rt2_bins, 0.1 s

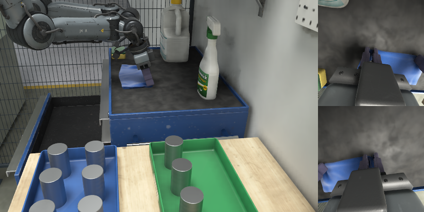R 461 37 980, 29 -1 -96, -4 -100 0, 20. L 464 205 981, 30 -1 -96, -4 -100 0, 12. Camera 337 -972 1430, 14 87 -48, 99 -15 2

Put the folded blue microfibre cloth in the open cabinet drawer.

0 128 129 128 128 128 128 228 128 127 128 128 128 128 238
